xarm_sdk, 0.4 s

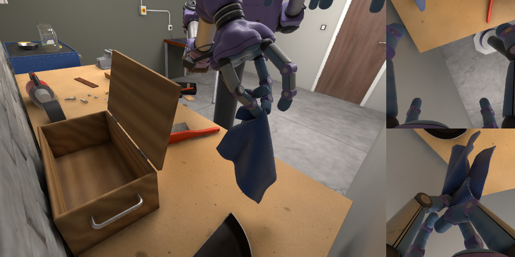R 842 -155 301, 48 36 -80, -61 79 -1, 2, tips 0 -8 178, -23 0 138, -2 13 180, -50 0 179. L 685 -7 500, 0 0 -100, -44 -90 0, 195, tips 0 110 179, 110 0 179, 0 -110 179, -110 0 179. Camera 1196 -324 478, -84 7 -54, 5 100 5
right.set_servo_cartesian([842.3, -155.0, 301.4, -179.0, 36.9, -142.0])
right.set_gripper_position(10)
right.move_thumb(0.0, -8.4, 177.5)
right.move_index(-22.5, 0.1, 137.6)
right.move_middle(-2.2, 13.5, 179.7)
right.move_ring(-50.0, 0.0, 178.8)
left.set_servo_cartesian([685.1, -6.9, 500.2, 179.9, 0.1, -26.0])
left.set_gripper_position(850)
left.move_thumb(0.0, 109.8, 178.8)
left.move_index(109.9, 0.0, 178.8)
left.move_middle(0.0, -109.9, 178.8)
left.move_ring(-109.9, 0.0, 178.8)

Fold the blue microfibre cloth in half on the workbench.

right.set_servo_cartesian([779.9, -194.8, 293.0, -179.1, 33.1, -140.9])
right.set_gripper_position(0)
right.move_thumb(0.0, -2.7, 175.1)
right.move_index(-22.8, 0.1, 137.3)
right.move_middle(-0.4, 4.0, 174.2)
right.move_ring(-50.0, 0.0, 178.9)
left.set_servo_cartesian([685.0, -6.9, 500.3, 180.0, 0.1, -26.0])
